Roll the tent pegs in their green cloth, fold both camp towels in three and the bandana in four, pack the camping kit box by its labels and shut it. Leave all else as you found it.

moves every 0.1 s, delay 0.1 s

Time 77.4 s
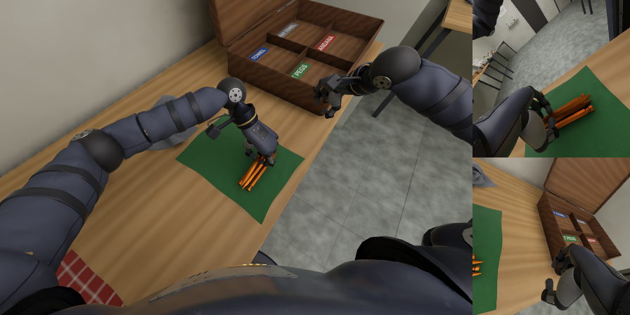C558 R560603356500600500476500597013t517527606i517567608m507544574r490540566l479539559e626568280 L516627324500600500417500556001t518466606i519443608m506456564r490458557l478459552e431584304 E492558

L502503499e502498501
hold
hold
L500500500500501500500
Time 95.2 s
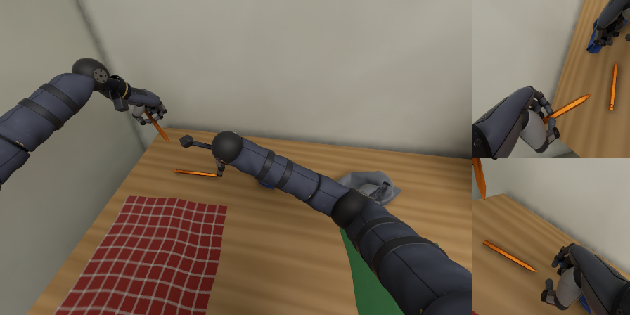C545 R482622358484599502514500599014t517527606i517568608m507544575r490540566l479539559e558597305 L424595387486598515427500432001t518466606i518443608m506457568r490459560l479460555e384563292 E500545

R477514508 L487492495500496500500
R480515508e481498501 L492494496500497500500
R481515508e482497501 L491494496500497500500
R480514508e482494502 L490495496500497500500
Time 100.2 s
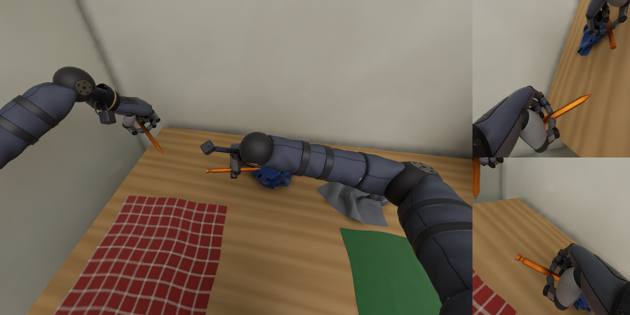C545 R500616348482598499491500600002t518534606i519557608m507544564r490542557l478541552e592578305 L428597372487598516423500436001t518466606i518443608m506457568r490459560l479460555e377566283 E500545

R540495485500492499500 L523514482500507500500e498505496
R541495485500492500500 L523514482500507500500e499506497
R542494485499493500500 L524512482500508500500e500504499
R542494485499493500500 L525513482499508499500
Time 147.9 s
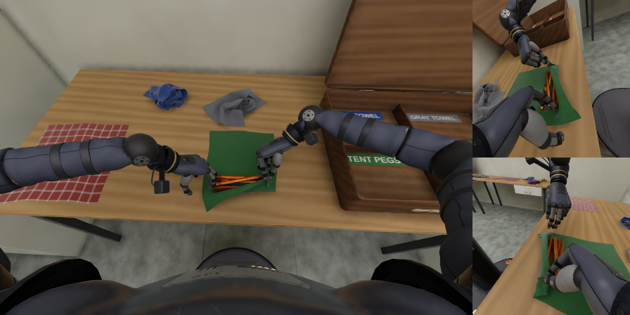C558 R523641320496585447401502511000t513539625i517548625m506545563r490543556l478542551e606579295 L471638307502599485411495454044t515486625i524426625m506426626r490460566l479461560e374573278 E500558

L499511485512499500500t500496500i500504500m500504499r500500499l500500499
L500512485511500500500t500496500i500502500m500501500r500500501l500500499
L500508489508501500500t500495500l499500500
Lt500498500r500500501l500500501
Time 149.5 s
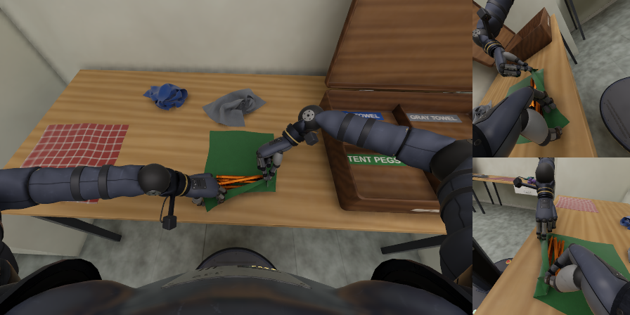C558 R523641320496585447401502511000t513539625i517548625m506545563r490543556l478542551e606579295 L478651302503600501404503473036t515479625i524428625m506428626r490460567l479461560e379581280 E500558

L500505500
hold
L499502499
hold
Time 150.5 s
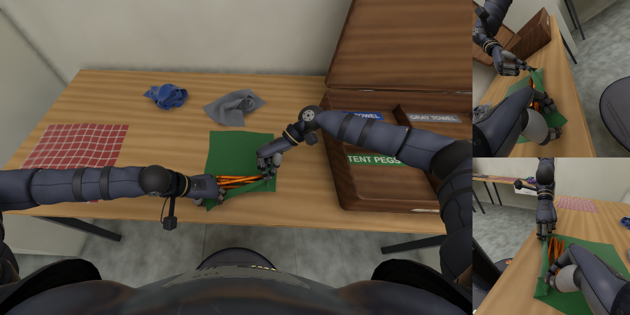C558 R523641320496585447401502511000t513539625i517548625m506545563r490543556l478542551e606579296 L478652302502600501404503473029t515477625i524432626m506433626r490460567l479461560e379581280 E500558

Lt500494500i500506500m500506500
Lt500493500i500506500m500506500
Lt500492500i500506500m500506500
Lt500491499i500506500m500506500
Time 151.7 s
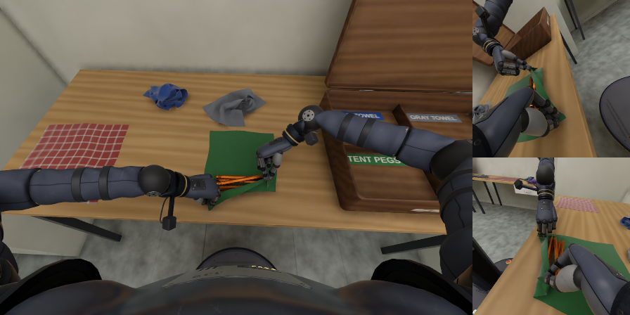C558 R523641319496585447401502511000t513539625i517548625m506545563r490543556l478542551e606579295 L477652302503600501404503473000t515462625i524452625m506452625r490460567l479461560e378580280 E500558

Lt500492500
Li499500500
Lt500490497i498504499m499505498r500500499l500500499
Lt501486495i498506498m499507497r500500497l501500497
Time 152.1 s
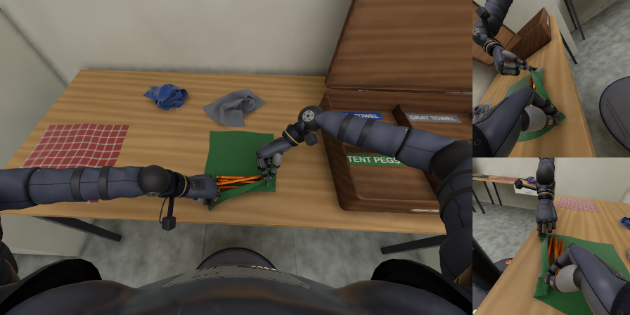C558 R523642320496585447401502511000t513539625i517548625m506545563r490543556l478542551e606580295 L477652302503600501404503473000t515460626i524451625m507451626r490460567l479461560e378580280 E500558

hold
Lt501487496i498505498r500500497l501499497
Lr500500497l501500497
Lr500500497l500500498
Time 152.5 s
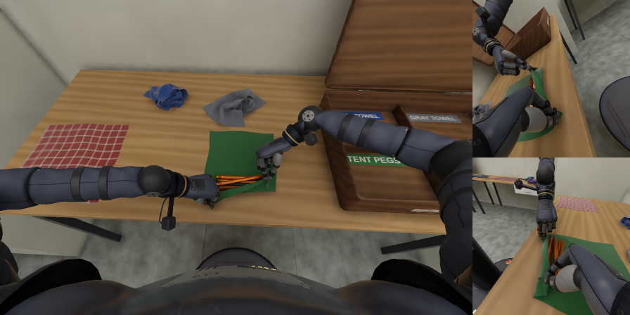C558 R523642319496585447401502511000t513539625i517548625m506545563r490543556l478542551e606579295 L477652302503600501404503473000t515458626i524452625m506453626r490460562l479460556e378580280 E500558

Lt501487496r500500497l500500498
Lr500500497l500500498
Ll500499498
Lr500499498l500499498
hold
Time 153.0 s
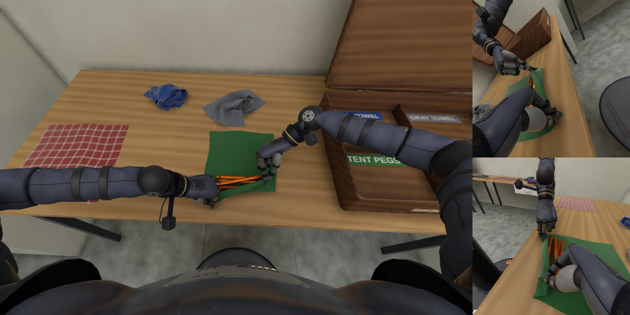C558 R523642320496585447401502511000t513539625i517548625m506545563r490543556l478542551e606579295 L477652302503600501404503473000t515458626i524452625m506453626r491460558l479460552e378580280 E500558

L499499501r499499498l500499499
L498496503r499499499l500499499
L499493503
L499491503r500498499
L498491503
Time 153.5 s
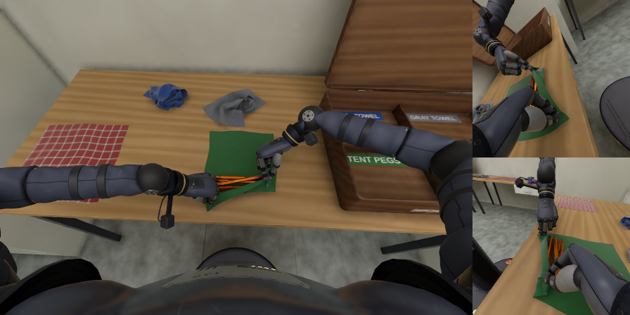C558 R523642319496585447401502511000t513539625i517548625m506545563r490543556l478542551e606579295 L476650303503600501404503473000t515458626i524451625m506453626r490459557l478459551e377578280 E500558

L498491503
L499494502
Lt500499499i500498500m500497500r500501503l501501503
Lr500502506l501502505
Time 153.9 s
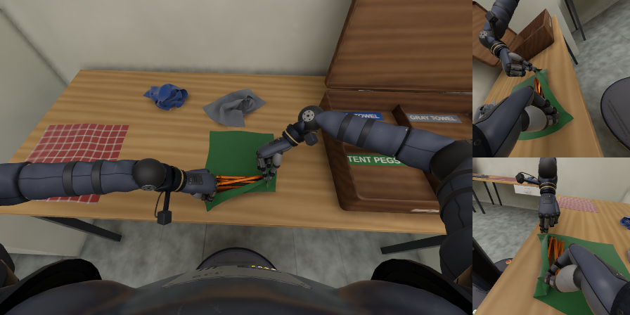C558 R523642319496585447401502511000t513539625i517548625m506545563r490543556l478542551e606579295 L476647304503600501404503473000t515458626i524451625m506453626r490457556l478459551e377577280 E500558

Lr500502506l500502506
Lt500495498i499502499m500500499r500501505l500501504
Lt500493497i499503499m500502498r500500502
Lt500492497i499504499r500499499l500500499
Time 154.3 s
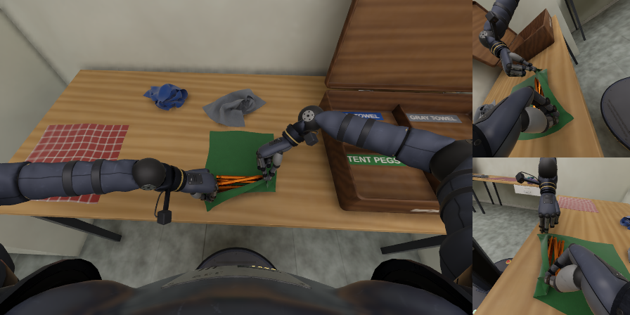C558 R523642319496585447401502511000t513539625i517548625m506545563r490543556l478542551e606579295 L476647304503600501404503473000t516458625i524449625m506450625r490460564l479461558e377577280 E500558

Lt500491497m500503498r500499497l500499498
Li499505498l501499498
Lt500492497i499504498m500502499r500500497l501499498
Lt500493498r500499498l500499498
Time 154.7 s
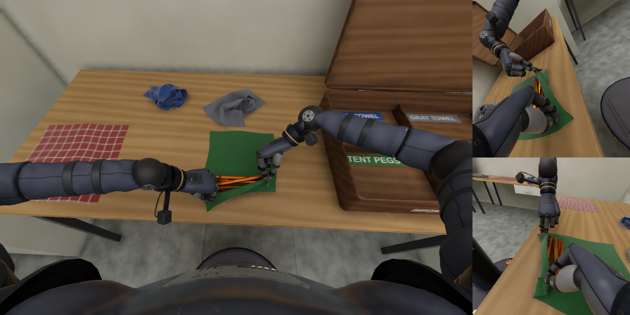C558 R523642319496585447401502511000t513539625i517548625m506545563r490543556l478542551e606579295 L476647304503600501404503473000t516457624i524450625m506451624r490459561l479460556e377577280 E500558

Lt500492497r500499498
Li498504499m499503499l500500498
Lr500500498
Ll500500499
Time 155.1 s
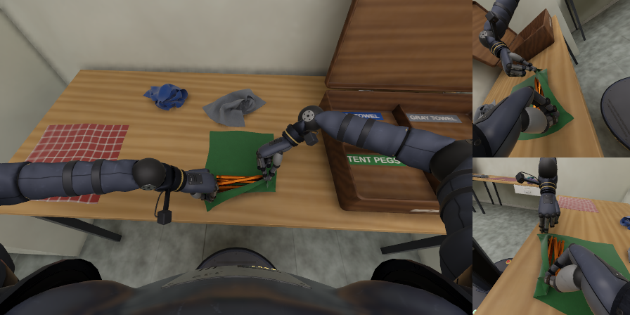C558 R523642319496585447401502511000t513539625i517548625m506545563r490543556l478542551e606579295 L476647304503600501404503473000t516456624i524449626m506451625r490458558l478459553e377577280 E500558

Lt500493498m500502499
Lr500500501
Lt500493498l501500501
Lt500494498i499503499
Lr500500502l501500502
Ll500501502
hold
Lr500501501
hold
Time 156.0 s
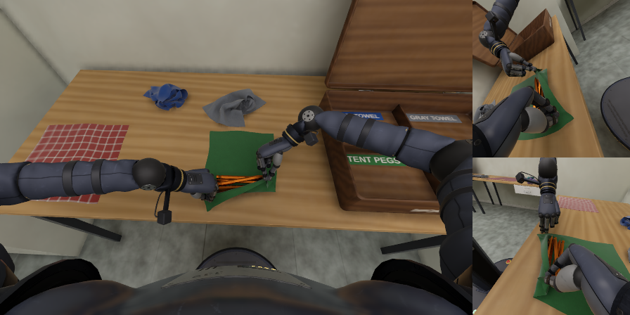C558 R523642319496585447401502511000t513539625i517548625m506545563r490543556l478542551e606579295 L476647304503600501404503473000t515457625i524449626m506451625r490459561l478460555e377577280 E500558

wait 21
L501495499501494498500t500495498i500503499m500501499
L503491498502489495500t500505500i501493501m501492501r500500502l500500501
L503490496503487494500t500519501i502482501m501479502r500501503l500500502
L502490497503487494500t500525500i501478500m501475501r500501504
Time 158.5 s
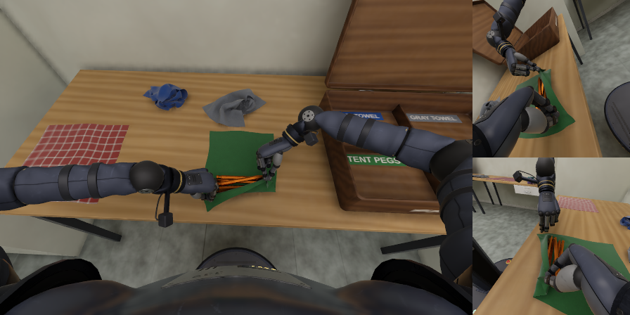C558 R523642319496585447401502511000t513539625i517548625m506545563r490543556l478542551e606579295 L477645303507600503407508463000t516459624i524446626m506446625r490459562l478460556e375579275 E500558

L503489497503487494500t500521500i500482499m500481500l500500502
L504490497503487495500i498489499m499491499
L506495497504487495500l500500502
L508500497505486496500l501501502
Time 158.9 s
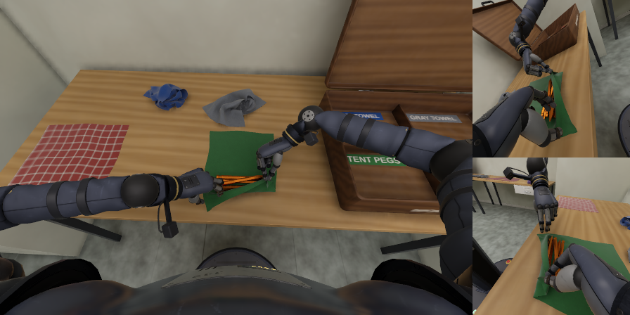C558 R523642319496585447401502511000t513539625i517548625m506545563r490543556l478542551e606579295 L479640303514598510418517446044t515483625i524424626m506423626r491460565l478460558e374585267 E500558

L509502496506486496500
L510501497506486496500
L510501497506485496500
L510502497506485496500e516529486
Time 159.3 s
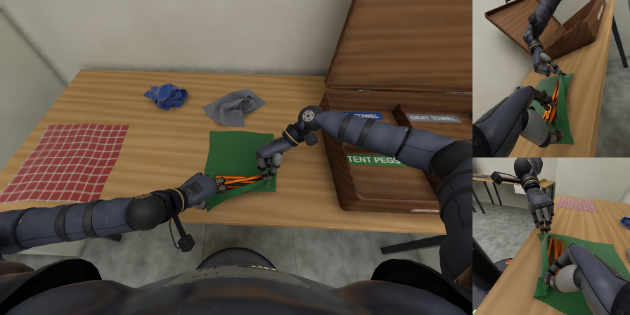C558 R523642319496585447401502511000t513539625i517548625m506545563r490543556l478542551e606579295 L483641302517596521433527431046t515484625i523423626m506423625r491460566l479461560e379598260 E500558

L510502497506486497500
L510502497506486497500
L510502497506485496500
L510502497506485496500
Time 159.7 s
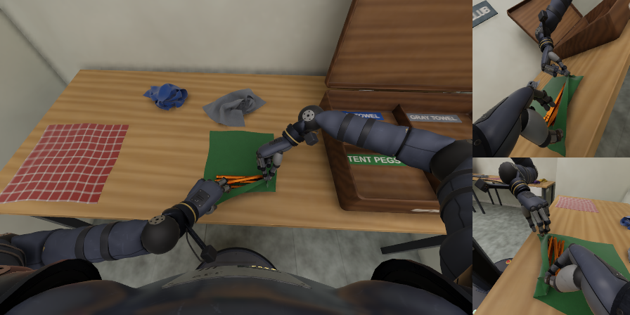C558 R523641319496585447401502511000t513539625i517548625m506545563r490543556l478542551e606579295 L487641301516593533451537421046t515484625i523423626m506423625r491460566l479461560e387610253 E500558

L510502497506486497500
L510502497506486497500
L510502497505485496500e527521484
L510502497505486497500
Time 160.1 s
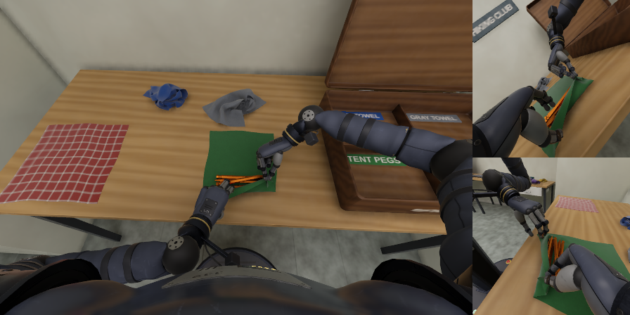C558 R523641319496585447401502511000t513539625i517548625m506545563r490543556l478542551e606579295 L491642300513589544472546416046t515484625i523423626m506423625r491460566l479461560e399620245 E500558

L507505500503492498500
L503509503
L501510505
L502510506
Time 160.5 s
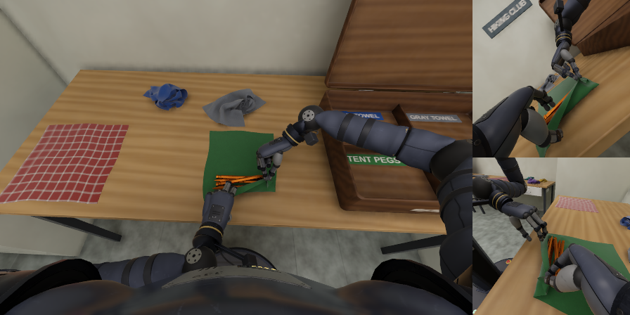C558 R522641319496585447401502511000t513539625i517548625m506545563r490543556l478542551e606579295 L493645301511587548482550415046t515484625i523423626m506423625r491460566l479461560e403623243 E500558

L502510506
L502509505
L502506508
L501501512
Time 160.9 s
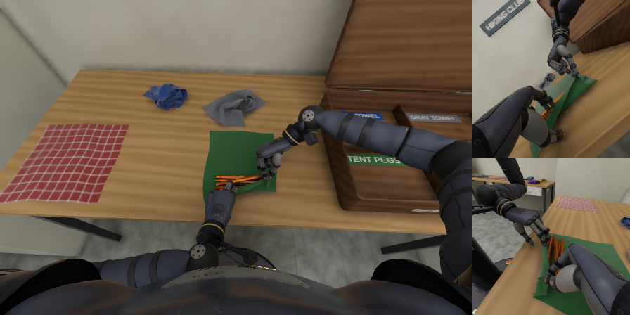C558 R522641319496585447401502511000t513539625i517548625m506545563r490543556l478542551e606579295 L494648303511587548482550415045t515483625i523423626m506423625r491460566l479461560e404623244 E500558

L500501514
L500501515t499501500e502499511
L501501514e502499511
L501501513e502499509
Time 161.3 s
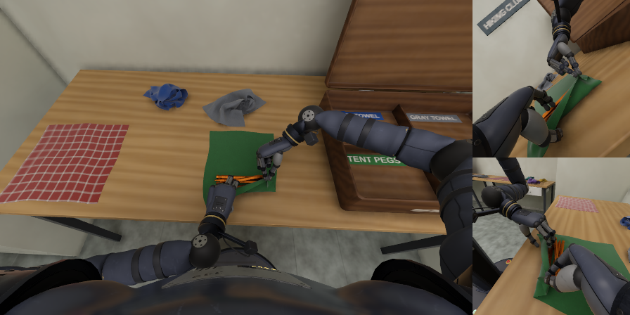C558 R523641319496585447401502511000t513539625i517548625m506545563r490543556l478542551e606579295 L495649309511587548482549415045t515483625i523423626m506423625r491460566l479461560e405623249 E500558

L500501508
hold
Lt500502500
hold
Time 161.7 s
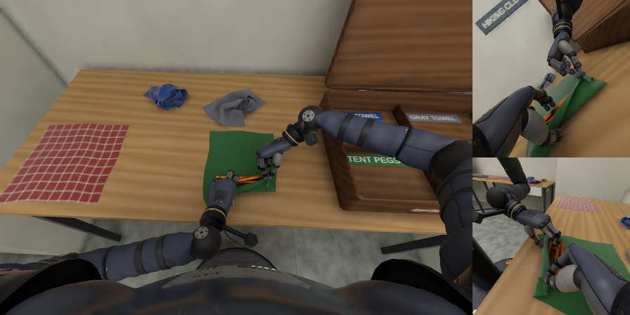C558 R523641319496585447401502511000t513539625i517548625m506545563r490543556l478542551e606579295 L495649312511587548482549415045t515483624i523423626m506423625r491460566l479461560e405623250 E500558

hold
L500500503
L500500505
L500499506t499502500
L500498506
L499497504501500500500
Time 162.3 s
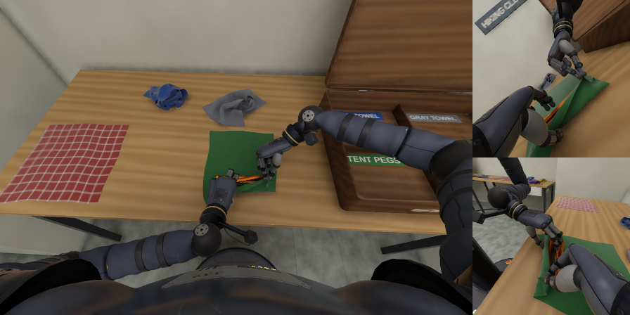C558 R522641319496585447401502511000t513539625i517548625m506545563r490543556l478542551e606579295 L495648314511587548482549415047t515485624i523423626m506423625r491460566l479461560e406623251 E500558

L499495502t500499500
L498494501
L498494502
L498494502
